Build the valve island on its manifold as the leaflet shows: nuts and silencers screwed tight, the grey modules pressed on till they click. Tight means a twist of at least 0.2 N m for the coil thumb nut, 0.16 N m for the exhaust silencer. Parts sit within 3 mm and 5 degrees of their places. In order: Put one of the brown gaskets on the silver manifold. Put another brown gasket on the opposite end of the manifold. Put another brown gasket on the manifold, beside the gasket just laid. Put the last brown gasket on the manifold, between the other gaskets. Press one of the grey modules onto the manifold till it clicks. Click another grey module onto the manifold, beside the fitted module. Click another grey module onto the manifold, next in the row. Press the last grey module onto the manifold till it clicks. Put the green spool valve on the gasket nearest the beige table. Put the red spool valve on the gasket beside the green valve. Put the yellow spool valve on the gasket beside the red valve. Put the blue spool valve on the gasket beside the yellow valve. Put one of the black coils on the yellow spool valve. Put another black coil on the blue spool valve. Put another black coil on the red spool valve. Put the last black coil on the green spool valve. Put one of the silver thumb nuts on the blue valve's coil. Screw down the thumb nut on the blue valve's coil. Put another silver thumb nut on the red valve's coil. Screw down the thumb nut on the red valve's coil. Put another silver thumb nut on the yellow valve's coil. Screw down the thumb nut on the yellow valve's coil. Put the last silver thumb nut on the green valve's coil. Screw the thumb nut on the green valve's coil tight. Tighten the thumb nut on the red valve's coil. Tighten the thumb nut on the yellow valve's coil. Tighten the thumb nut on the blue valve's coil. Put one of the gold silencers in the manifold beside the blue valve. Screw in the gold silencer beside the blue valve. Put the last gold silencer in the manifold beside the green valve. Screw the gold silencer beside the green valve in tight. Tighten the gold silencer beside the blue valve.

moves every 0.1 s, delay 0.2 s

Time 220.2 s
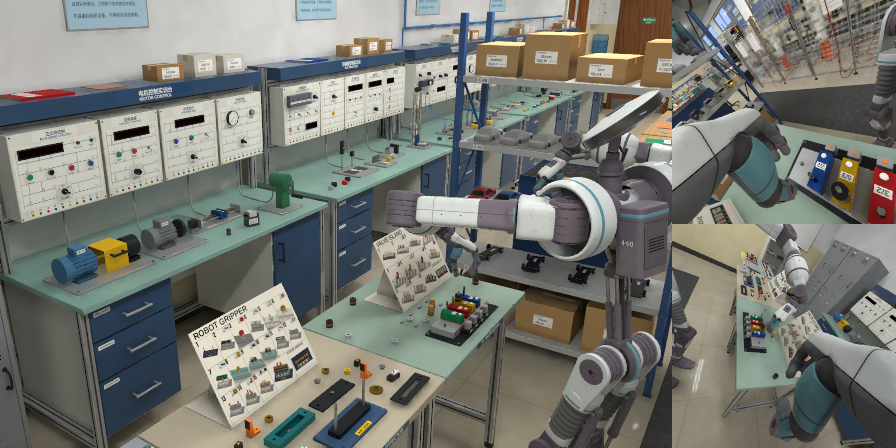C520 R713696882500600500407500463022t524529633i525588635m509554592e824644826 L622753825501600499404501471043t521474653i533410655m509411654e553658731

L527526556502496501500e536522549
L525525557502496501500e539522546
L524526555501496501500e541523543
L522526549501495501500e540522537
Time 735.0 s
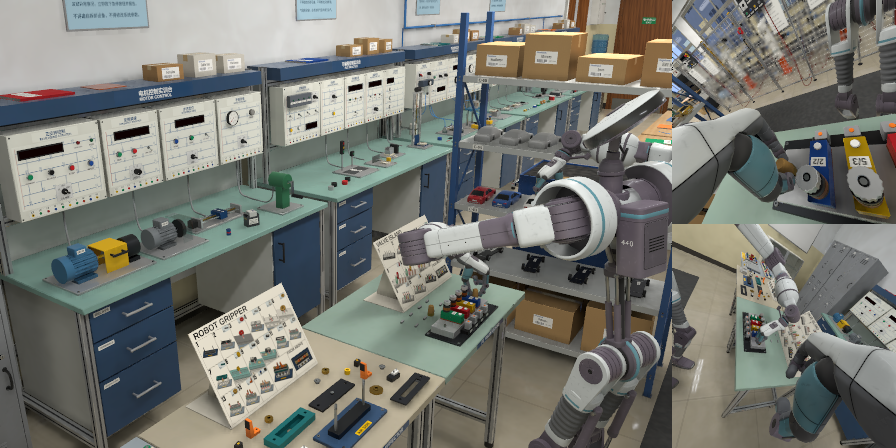C520 R713695881500600500407500463022t524529633i525588635m509554592e824644826 L633774821500600501400500509007t523462653i524424655m509445588e561691730

Lt497484496i504517495
Lt498483496i505517494
Lt499482497i504518495
Lt500481497
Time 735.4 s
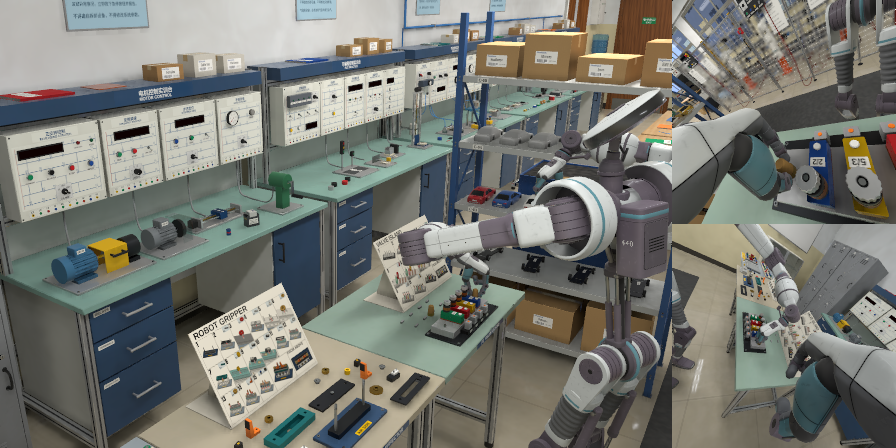C520 R713695881500600500407500463022t524529633i525588635m509554592e824644826 L633774821500600501400500508005t517461653i528425655m509445588e561691730

Lt501481497i500518495
hold
Lt495498499i503503499
Lt495501500i505499500
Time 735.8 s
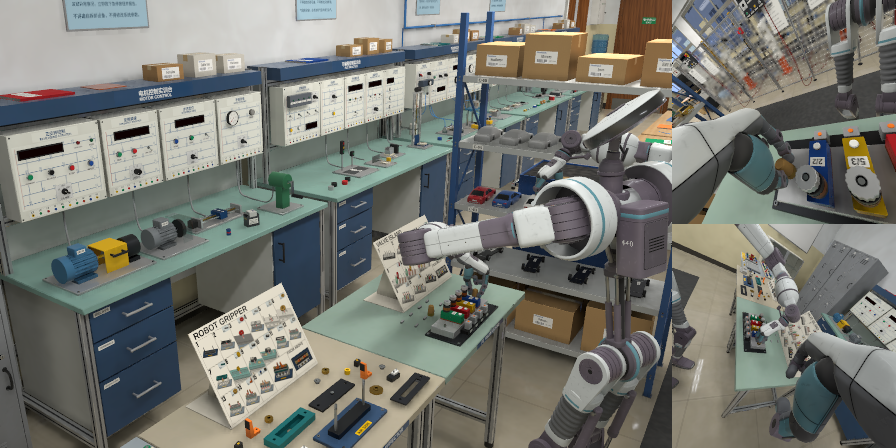C520 R713695881500600500407500463022t524529633i525588635m509554592e824644826 L633774821500600501400500508000t510456653i536429656m509445588e561691730

Lt496503500i504498500
Lt502506500i499495500
Lt509509500i491492500
Lt515509500i485491500
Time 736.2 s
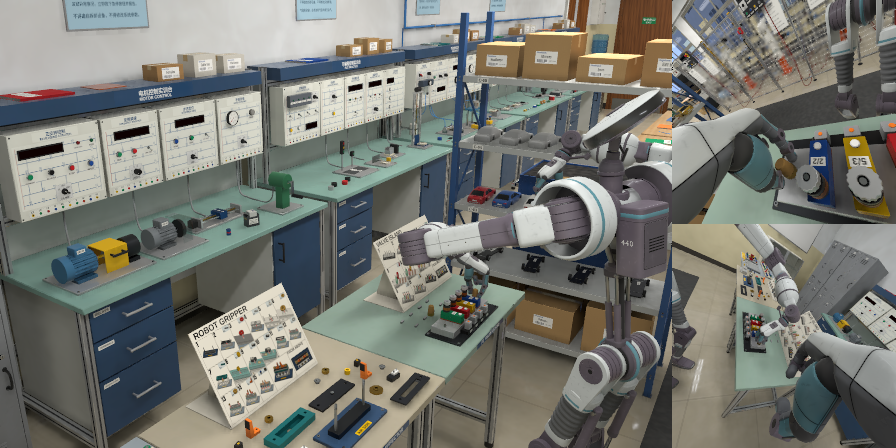C520 R713695881500600500407500463022t524529633i525588635m509554592e824644826 L633774821500600501400500509000t504457653i541429655m509445588e561691730

Lt515506500i486494500
Lt510498499i492502499
Lt505489498i499511498
Lt502484497i502517497
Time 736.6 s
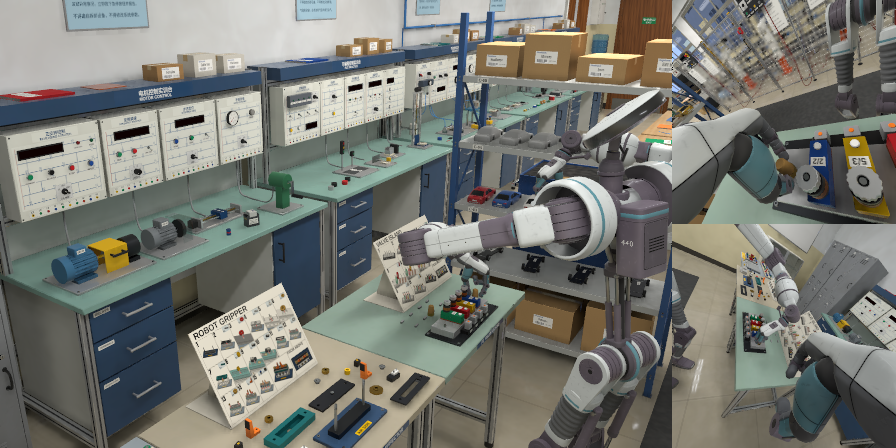C520 R713695881500600500407500463022t524529633i525588635m509554592e824644826 L633774821500600501400500508013t521466653i525420655m509445588e561691730

Lt498485497i503516496
Li502516495
Lt497485496i503516495
Lt497484496i504516495
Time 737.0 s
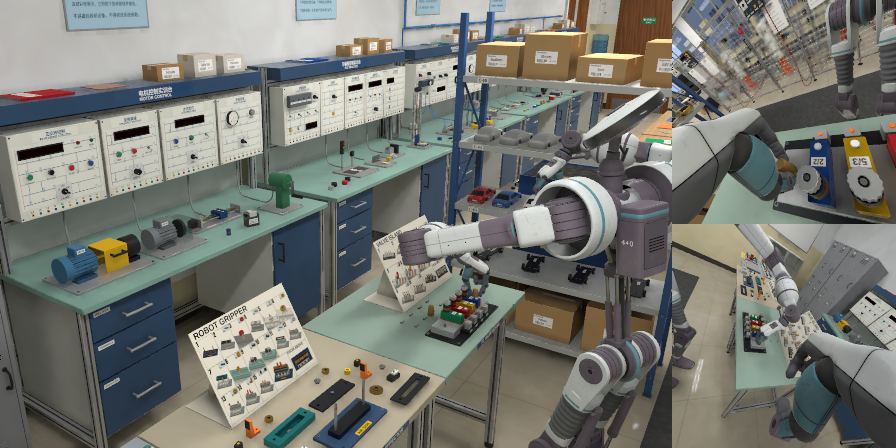C520 R713695881500600500407500463022t524529633i525588635m509554592e824644826 L633774821500600501400500508007t522462653i524424656m509445588e561691730

Lt497483496i505516495
Lt498482496i505517494
Lt499481497i504518495
Lt500481497i501518495
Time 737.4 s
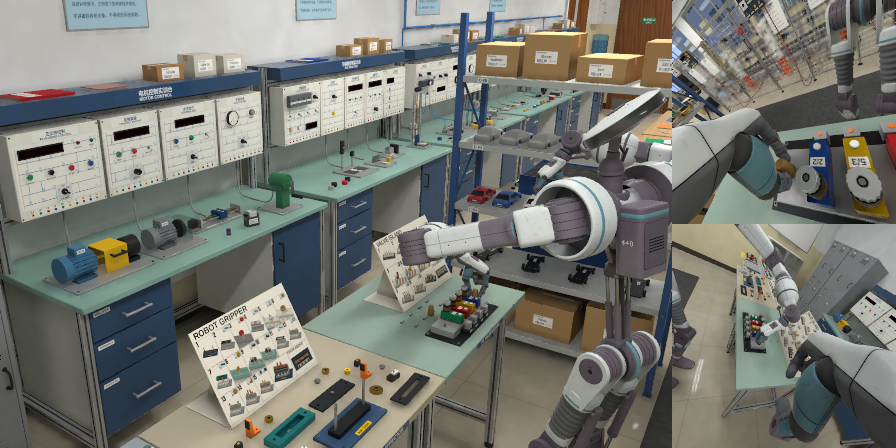C520 R713695881500600500407500463022t524529633i525588635m509554592e824644826 L633774821500600501400500508004t515460653i530425655m509445588e561691730

Lt502482497i499518495
Lt496497500i502503500
Lt495500500i504500499
Lt495502500i504498499
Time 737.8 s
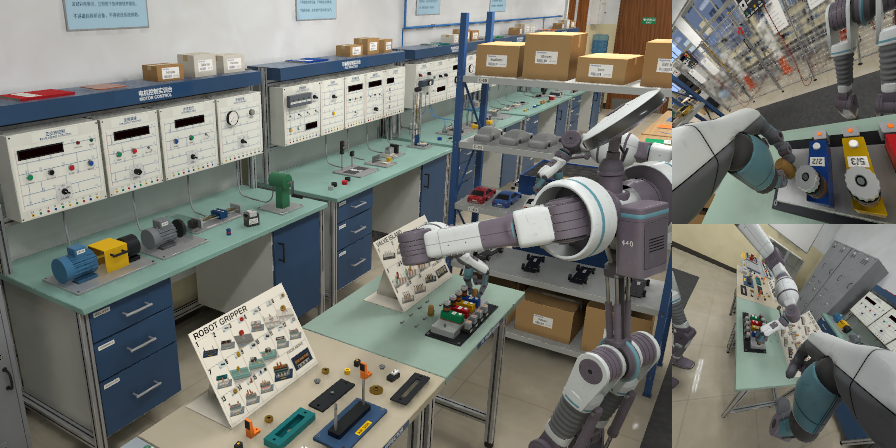C520 R713695881500600500407500463022t524529633i525588635m509554592e824644826 L633774821500600501400500508000t509455653i537430656m509445588e560691730

Lt499504499i501496499
Lt506508500i494493500
L500500500t514509500i487491500
Lt517508500i485493500
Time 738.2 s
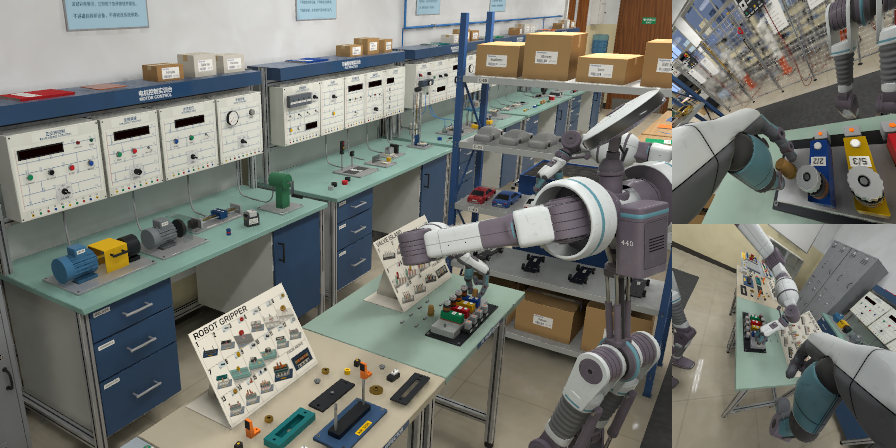C520 R713695881500600500407500463022t524529633i525588635m509554592e824644826 L633774821500600501400500509001t505458653i540427655m509445588e561691730

Lt512502499i490499500
Lt506493498i496508499
Lt502485497i501515497
Lt501484497i502516496
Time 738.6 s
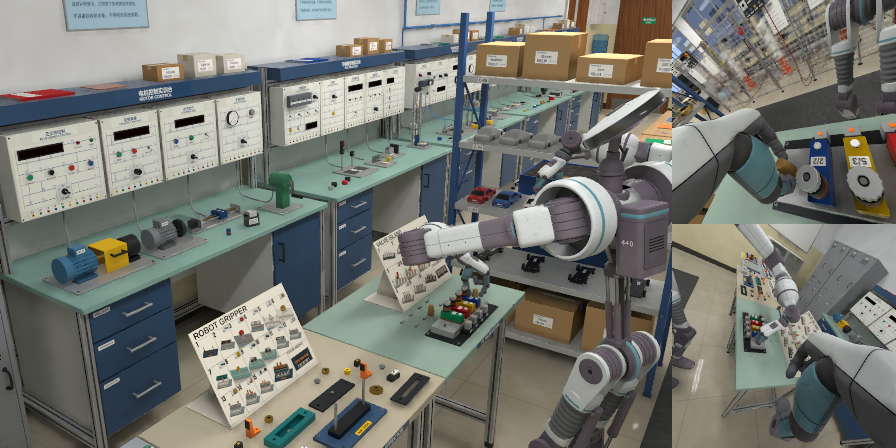C520 R713695881500600500407500463022t524529633i525588635m509554592e824644826 L633774821500600501400500508012t522465653i524421655m509445588e561691730

Lt498485497i503516496
Lt497485497
Lt496485496i504516495
Lt497484496i505517495
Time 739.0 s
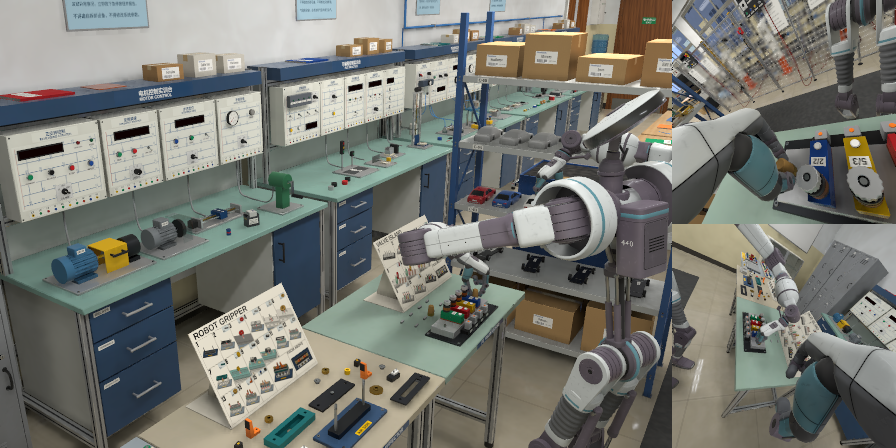C520 R713695881500600500407500463022t524529633i525588635m509554592e824644826 L633774821500600501400500508007t522461653i524424655m509445588e561691730

Lt497483496i505517495
Lt498482497i504518495
Lt500481497i502518495
Lt502481497i500518495
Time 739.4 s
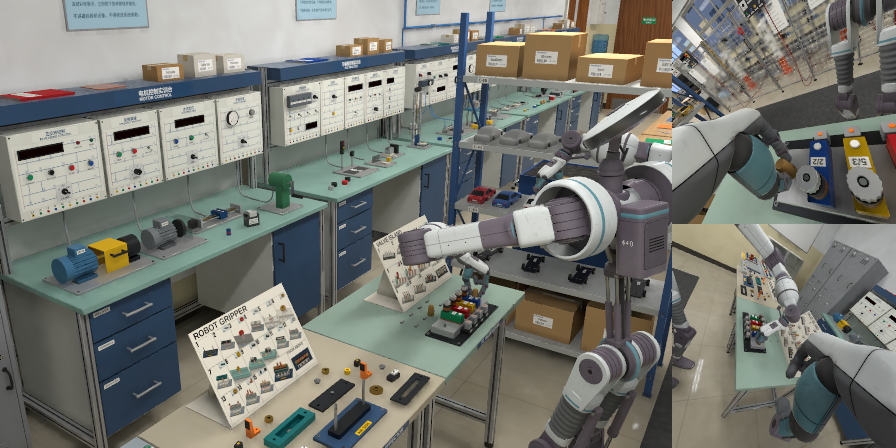C520 R713695881500600500407500463022t524529633i525588635m509554592e824644826 L633774821500600501400500508004t515460653i531426656m509445588e561691730

hold
Lt496499500i503501499
Lt495502500i505498499
Lt496503500i503497500
